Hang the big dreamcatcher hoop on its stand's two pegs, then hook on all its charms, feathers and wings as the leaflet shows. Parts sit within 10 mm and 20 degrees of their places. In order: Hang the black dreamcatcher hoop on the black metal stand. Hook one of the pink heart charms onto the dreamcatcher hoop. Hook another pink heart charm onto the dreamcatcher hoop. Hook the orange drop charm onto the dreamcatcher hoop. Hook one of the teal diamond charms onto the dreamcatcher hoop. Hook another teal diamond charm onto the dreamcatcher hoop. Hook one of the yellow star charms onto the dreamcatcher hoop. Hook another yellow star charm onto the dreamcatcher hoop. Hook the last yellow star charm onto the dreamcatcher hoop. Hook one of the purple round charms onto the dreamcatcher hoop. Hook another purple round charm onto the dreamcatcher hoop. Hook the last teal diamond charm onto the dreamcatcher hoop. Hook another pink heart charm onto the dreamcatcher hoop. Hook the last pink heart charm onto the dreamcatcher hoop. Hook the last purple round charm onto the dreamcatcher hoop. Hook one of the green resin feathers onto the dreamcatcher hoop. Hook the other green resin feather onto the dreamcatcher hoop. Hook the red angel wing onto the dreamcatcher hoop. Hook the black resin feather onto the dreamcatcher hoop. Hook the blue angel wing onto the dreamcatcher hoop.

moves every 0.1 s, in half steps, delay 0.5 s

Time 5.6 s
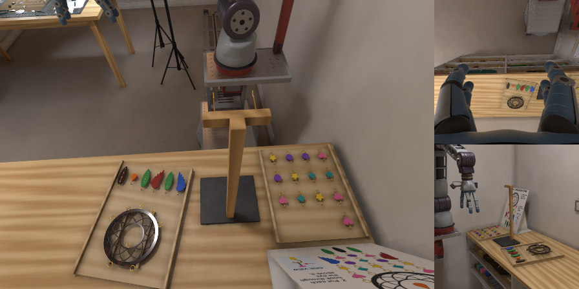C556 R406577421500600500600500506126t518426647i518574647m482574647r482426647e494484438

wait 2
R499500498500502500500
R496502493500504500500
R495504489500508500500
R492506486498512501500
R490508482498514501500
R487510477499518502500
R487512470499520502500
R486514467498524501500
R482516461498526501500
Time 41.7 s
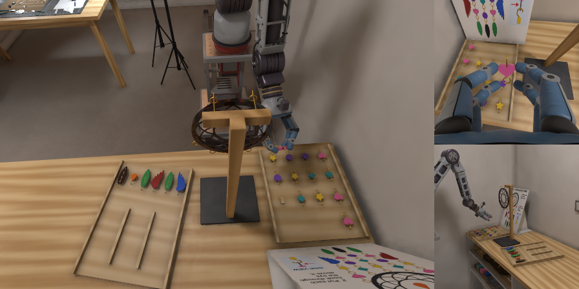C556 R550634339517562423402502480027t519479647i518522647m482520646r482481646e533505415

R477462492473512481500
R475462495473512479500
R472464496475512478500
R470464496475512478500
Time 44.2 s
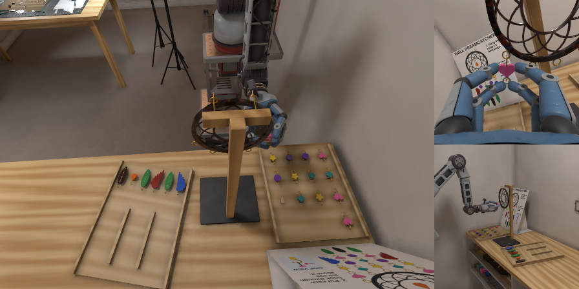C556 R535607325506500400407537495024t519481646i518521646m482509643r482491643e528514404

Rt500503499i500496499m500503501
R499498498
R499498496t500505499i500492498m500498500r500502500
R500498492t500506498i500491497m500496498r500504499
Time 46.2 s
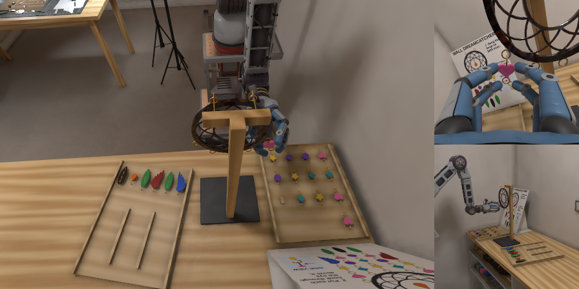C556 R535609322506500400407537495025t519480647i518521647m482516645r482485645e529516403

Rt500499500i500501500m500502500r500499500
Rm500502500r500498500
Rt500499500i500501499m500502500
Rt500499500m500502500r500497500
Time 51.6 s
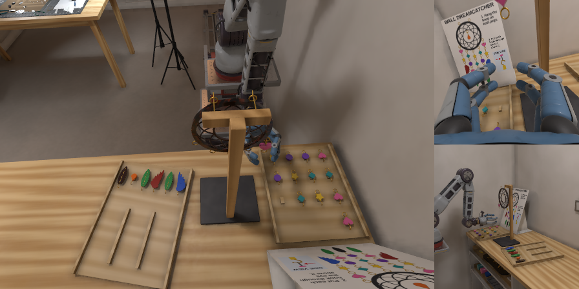C556 R540636331511506401403522491035t519474647i518525647m482525647r482475647e534537394

R567526495526482517500m500501500r500499500
R563526496526484517500
R560526497525484515500
R555528494527484515500
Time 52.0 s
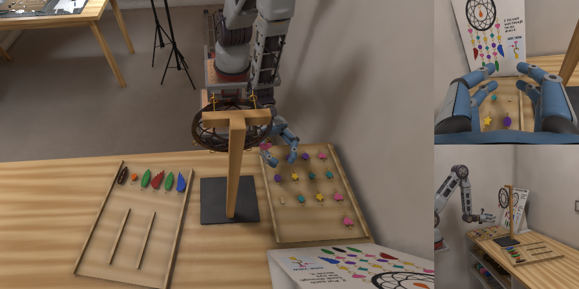C556 R555640329522523405403511480035t519474647i518525647m482525647r482475647e538531402

R550528493529486514500
R546526495529488514500
R538522495527490515500
R532518497527492515500
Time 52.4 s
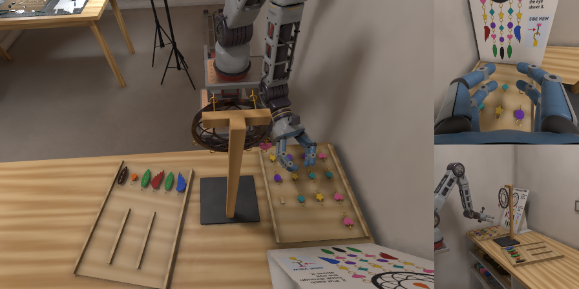C556 R569646328529542414405503470035t519474647i518525647m482526647r482474647e542528406

R528514496529494512500
R526510490528498510500
R526510484528500510500
R529510477528504508500
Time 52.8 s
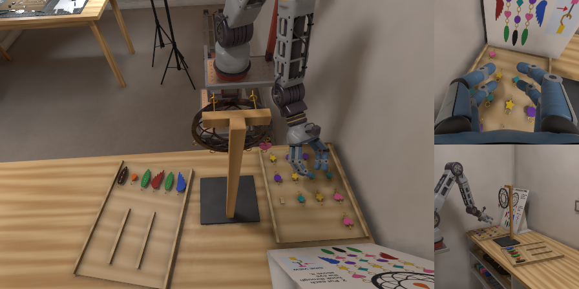C556 R579652327531561427408500461035t519474647i518525647m482526647r482474647e544527409

R527508471527506507500
R529506464527508507500
R528504462527510507500
R530502462527510507500
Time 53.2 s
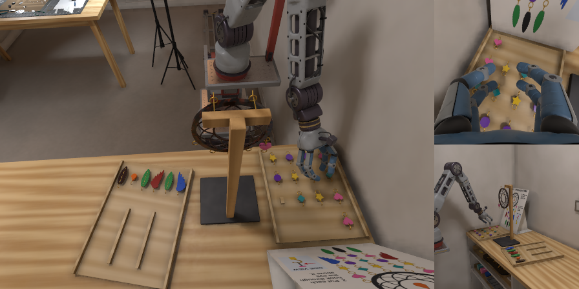C556 R585655326527577442409500458035t519474647i518525647m482526647r482474647e546528409

R531500464526512505500
R530502466525512507500
R528502467525514507500
R527502465525516507500
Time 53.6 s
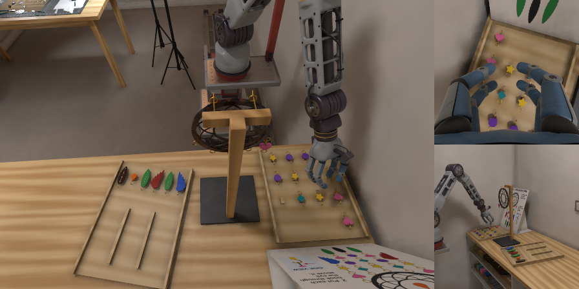C556 R590657320520588457407503463035t519474647i518525647m482526647r482474647e550533404

R527502465525516507500
R528504467523516508500
R526508469521516508500
R524518468519516509500
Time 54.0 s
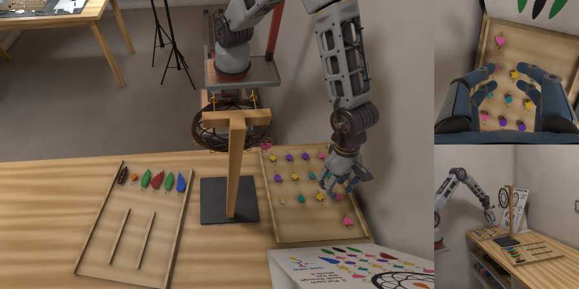C556 R596658313513595473404505472035t519474647i518525647m482526647r482474647e554541396

R523530466517516508500
R519550467512512505500
R514562471507506502500
R506560479502502501500
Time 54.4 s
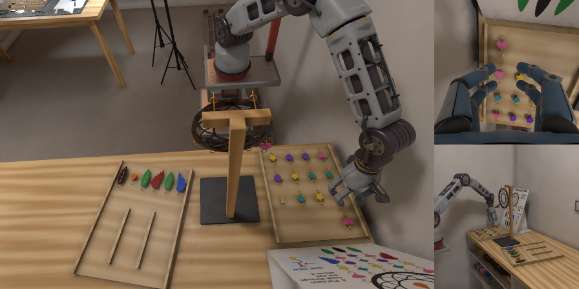C556 R602658307506599489401504484035t519474647i518525647m482526647r482474647e560555388

R502544487
R500522494
hold
R500500500
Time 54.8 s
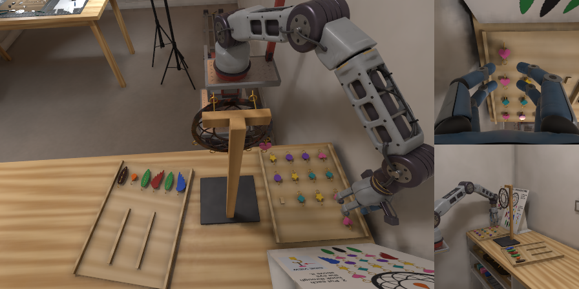C556 R606666301500600499400500494035t519474647i518525647m482526647r482474647e564574379

hold
hold
R500504500
R501508502
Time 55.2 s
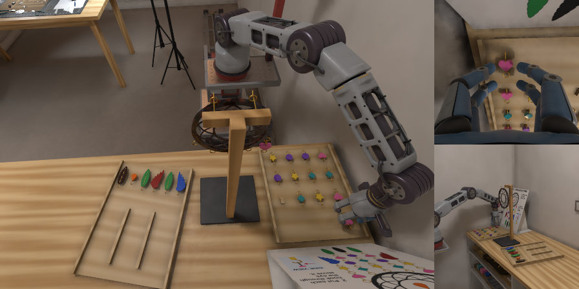C556 R606674298500600500400500494035t519474647i518525647m482526647r482474647e565579377

R501514502
R500518500
R500520500
R502518499
R502516499
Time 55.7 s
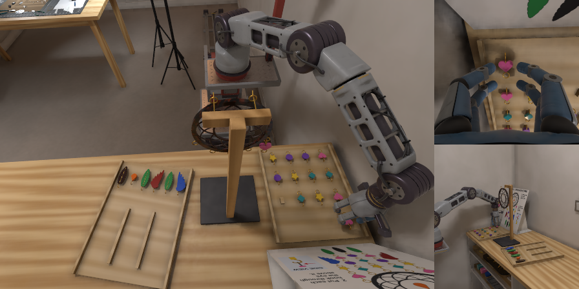C556 R606674298500600500400500494035t519474647i518525647m482526647r482474647e565579377

R502512499
R500506500
hold
hold
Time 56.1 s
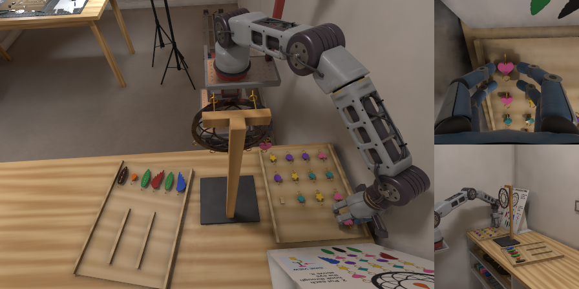C556 R606678298500600500400500494035t519474647i518525647m482526647r482474647e566581377

Rt500503500i500497500m500496500r500503500
Rt500505500i500495500m500495500r500505500
Rm500495500
Rt500502500i500499500m500498500r500502500
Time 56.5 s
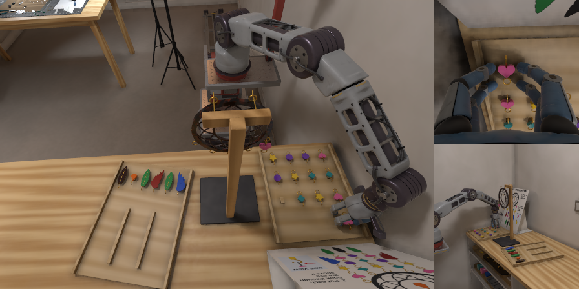C556 R607680298500600500400500494035t519474647i518525647m482526647r482474647e566582376

Rt500504499i500494498m500494498r500506498
Rt500507498i500489497m500489497r500510497
Rt500505498i500492498m500493498r500507498
Rt500506498m500495499r500504499
Ri500493498
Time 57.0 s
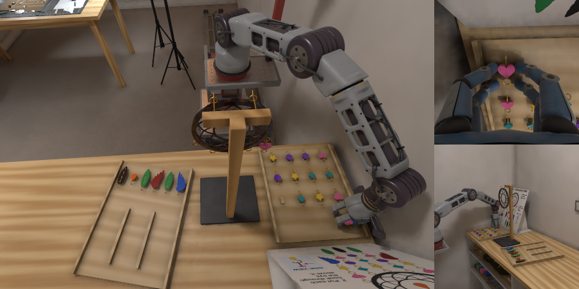C556 R607680298500600500400500494027t519478647i518522647m482521647r482479647e566582376

Rr500501500
hold
R501492502
R499476502502500501500
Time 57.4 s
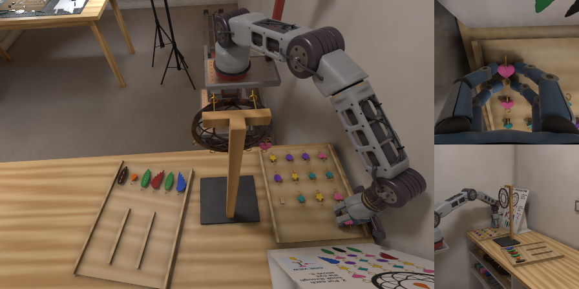C556 R607680298500600500400500494024t519479646i518520646m482513644r482486644e566582376

R499456498500500500500
R502438491495498497500
R503426491488494493500
R500428494481488491500
R494442502478484490500
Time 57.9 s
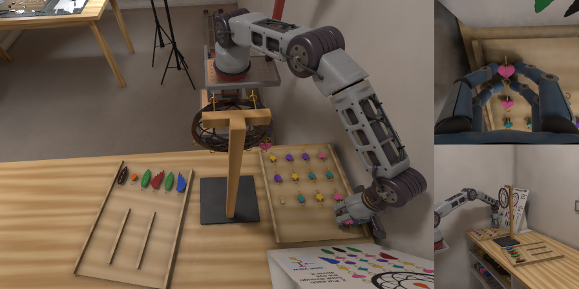C556 R607678299500600500400500494024t519480646i518520646m482512644r482487644e566581377

R487462512477482492500
R480482523477482494500
R474492533477480494500
R470498538479480494500
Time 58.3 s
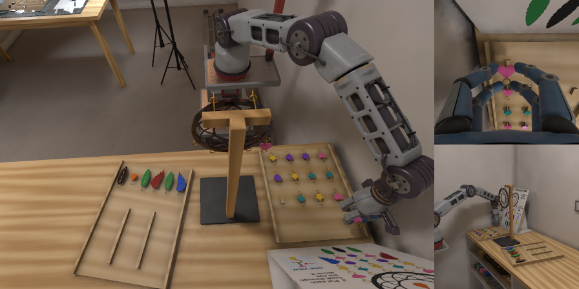C556 R607664297504600492401503490024t519480646i518520646m482512644r482487644e563569380

R469500543480482496500
R466502548478484496500
R463500553478486496500
R463498557478488496500
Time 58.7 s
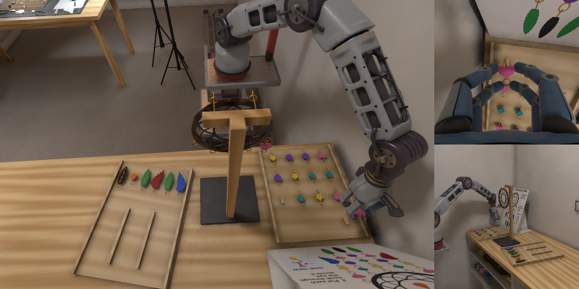C556 R604659300511597477403505476024t519480646i518520646m482512644r482487644e559553389

R463498559480490496500
R462496561480492496500
R459494558478494496500
R458490554477498494500
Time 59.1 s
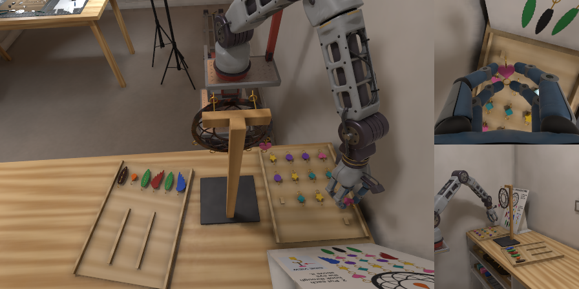C556 R597659310518592464407504464024t519480646i518520646m482512644r482487644e553540397

R455486547476502490500
R451480538476504488500
R445474533476506488500
R440470528474508491500
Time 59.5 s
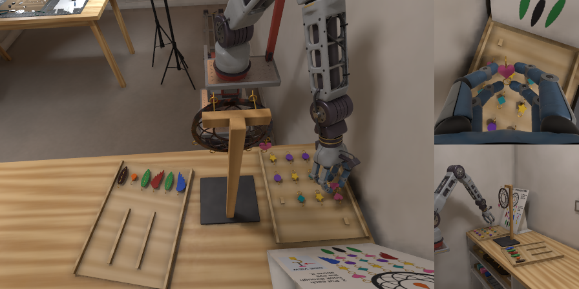C556 R589658322523584451409501458024t519480646i518520646m482512644r482487644e548531405

R437468525474510491500
R435468521474512489500i500492498r500501500
R435464519474512489500t500506498i500490497m500498499r500502499
R442468517477510492500t500507498i500489497m500497499r500503499
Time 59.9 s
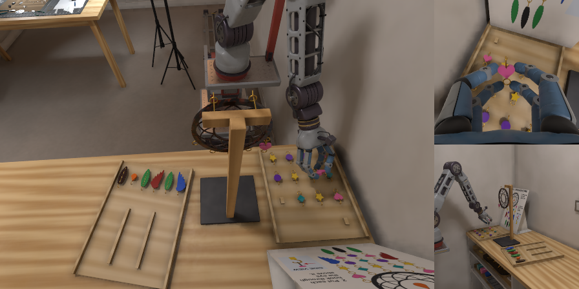C556 R579653330528573437408500460024t519480646i518520646m482512644r482487644e543525412

R458476513482508495500t500508497i500488496m500496498r500504498
R475486507489506497500t500509498i500488496m500496499
R488494503m500497499
Rm500499500r500501500
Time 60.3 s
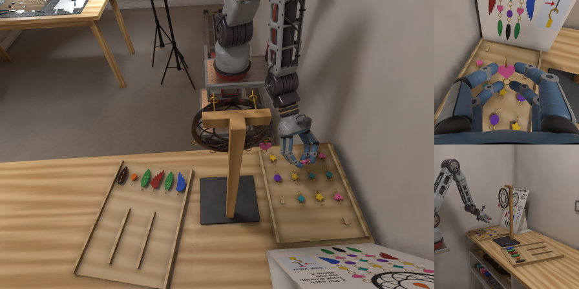C556 R565646334527558423406500467024t519480646i518520646m482512644r482488644e537521415

Rt500507498i500490497m500501501r500499501
Rt500505498i500493498m500504501r500496502
R502498499t500503499i500495499m500506502r500494502e501498498
R501488502t500502499i500497499m500506502e500488500
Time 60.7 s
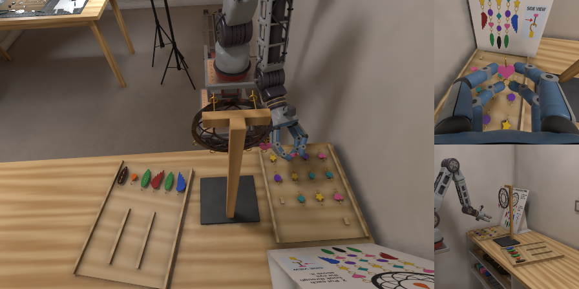C556 R559642336525550417404500471023t519480646i518519646m482510643r482490643e534521416

R501470504m500504501r500496501e500472506
R499454504t500503499i500496499m500501500r500499500e496460516
R499444502t500504499e495452525
R499446502i500495499m500499500e494454523
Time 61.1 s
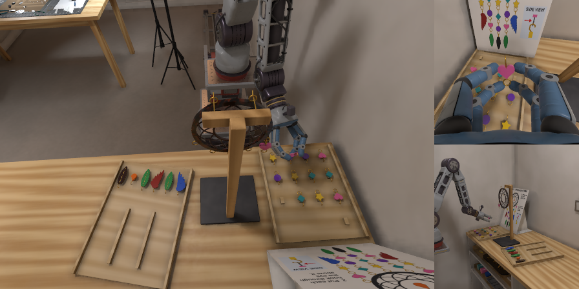C556 R559642336525550417404500471024t519480647i518520646m482513645r482487645e534520416

R501450502t500505499i500494499m500498500r500502500e497458518
R500456500i500493498e498462513
R499456498t500504499e498462513
R499454498i500494498e496462516
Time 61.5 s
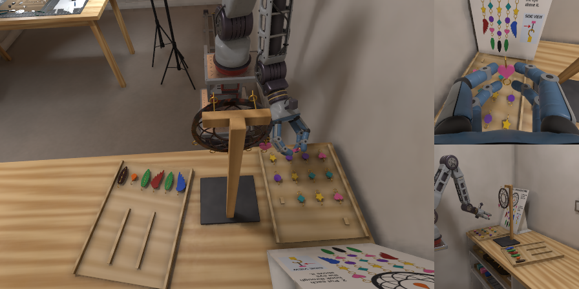C556 R559633337525550417404500471025t519479647i518520647m482516645r482484645e534513419

R501458498e499466511
R501472496e501476502
R500488494t500503499m500501500r500499500
Ri500496499m500502500r500498501
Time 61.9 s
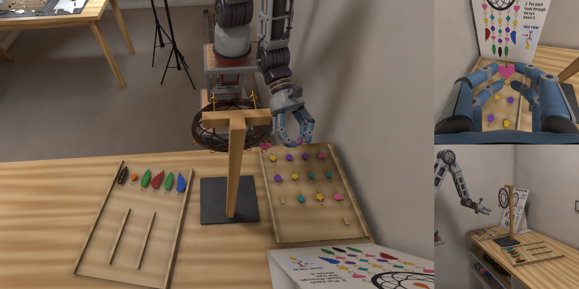C556 R559623337525550417404500471024t519480647i518520647m482514645r482485645e533504423

Rt500502499i500497499m500503500r500497501
hold
hold
R487498504496502499500t500504499i500494498m500498500r500502499
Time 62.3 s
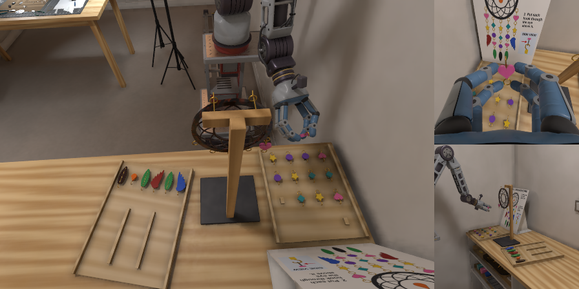C556 R559617336525550417404500471024t519480647i518520647m482514645r482486645e533499424

R469496509490506501500
R443494511484510503500
R422492511480514504500
R407492505478516504500
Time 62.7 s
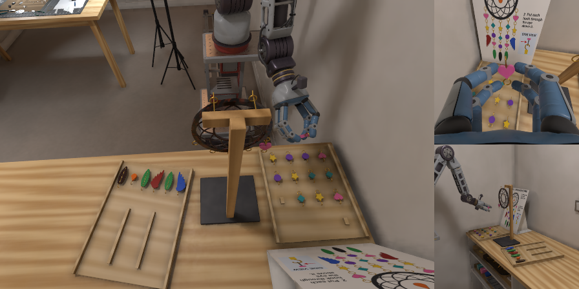C556 R559617336525550417404500471025t519479647i518521647m482517645r482483646e533499424

R406490499479516506500
R405488495479516508500t500505499m500499500
R407484494480516510500t500504499
R408480492481516512500
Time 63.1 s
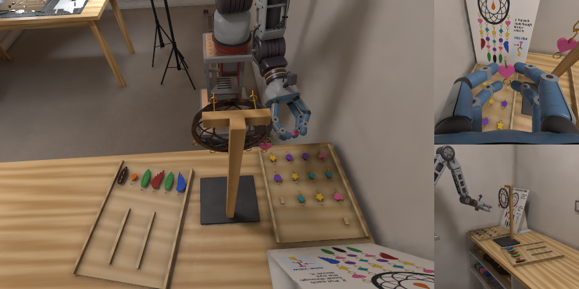C556 R548616337519542411403496477024t519480647i518520646m482515645r482485645e530500422

R407478490481514512500
R405478489479508515500m500501500
R402480485477502515500t500503499i500496499m500502500r500499500
R400486486478496517500r500498501
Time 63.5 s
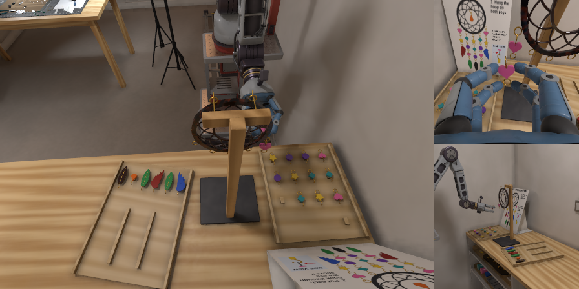C556 R528613337507529404401488489024t519480647i518520646m482514645r482485645e522502417

R401494484479490519500t500502499i500497499m500502500
R410502472482490518500t500503499i500495499m500501500r500499500
R425510460486492515500t500504499i500494499m500499500r500501500
R452506458490494509500m500498500
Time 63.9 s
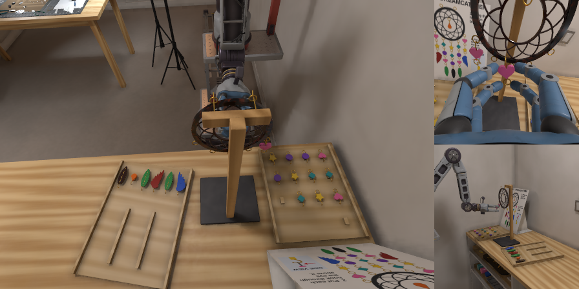C556 R508608334499515401403478497024t519480647i518520646m482514645r482485645e511506414

R473502464493496506500
R489498478
hold
hold
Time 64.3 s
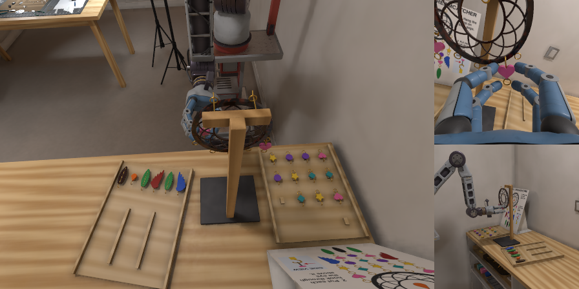C556 R490607328504502400406465495024t519480647i518520647m482516645r482484645e493513409

Ri500496499m500501500r500499500
Rt500503499i500497499m500502500r500498500
R501498496t500502499m500503500
R500498492i500497499r500498500
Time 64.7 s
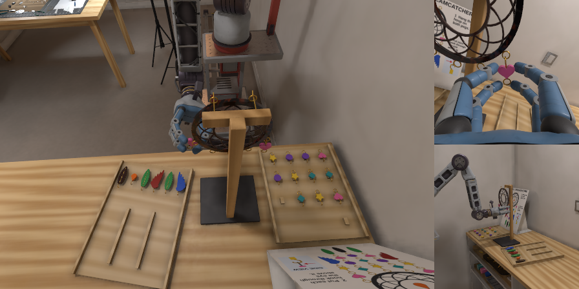C556 R487608323506500400407463494024t519480647i518520647m482514645r482485646e490516407

R501498489i500496498m500501500r500499500
R500500487t500505499i500494498m500498500r500502500
R500502487r500503499
R498502488i500493498m500497499r500504499
R499500490i500494499r500502500
R500500492m500499500
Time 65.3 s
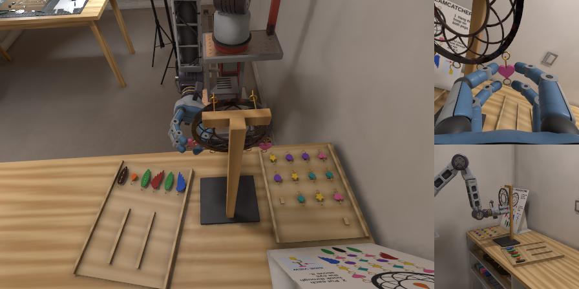C556 R487607322506500400407463494025t519479647i518520647m482517645r482483646e491516407

R503502495501500496500
R503506497501500489500
R504508499500500485500t500503499m500501500r500499500
R502508501500500485500i500495498r500498500
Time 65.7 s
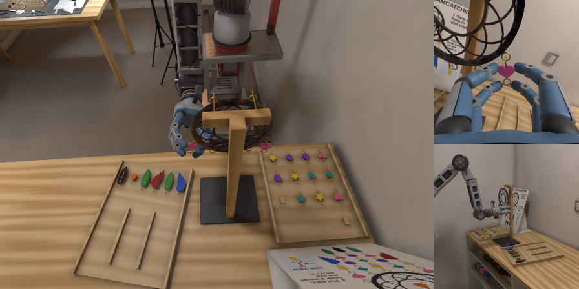C556 R487608320506500400407463494024t519480647i518520646m482514645r482485645e491517406

R502506501t500502499i500496499m500502501r500497500
Ri500497499m500502501
hold
Rt500504499i500495499m500499500r500501500
